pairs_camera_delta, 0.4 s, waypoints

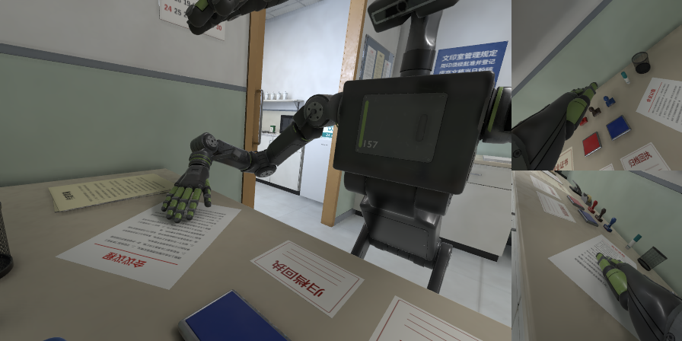R -150 121 593, -1 100 2, -6 2 -100, 29, tips 56 104 75, 26 143 98, 4 153 102, -18 145 97, -40 123 85. L 22 -118 259, -6 97 23, 71 -12 69, 28, tips 56 -104 75, 26 -141 101, 5 -153 102, -17 -145 98, -40 -122 87. Camera 1055, 6 -97 -23

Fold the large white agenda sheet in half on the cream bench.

R: position x=+20 y=-1 z=+27 rotation rx=-0.3 ry=+5.9 rz=+1.2 grip=+1 thumb thumb_x=+0 thumb_y=+0 thumb_z=+0 index index_x=+0 index_y=+1 index_z=-1 middle middle_x=+0 middle_y=+0 middle_z=+0 ring ring_x=+0 ring_y=+0 ring_z=+0 little little_x=+0 little_y=-1 little_z=+1 | L: position x=+0 y=+0 z=+0 rotation rx=+0.0 ry=+0.0 rz=+0.1 grip=+1 thumb thumb_x=+0 thumb_y=+0 thumb_z=+0 index index_x=+1 index_y=-3 index_z=-4 middle middle_x=+0 middle_y=+0 middle_z=+0 ring ring_x=+0 ring_y=-1 ring_z=+0 little little_x=+0 little_y=-2 little_z=-2
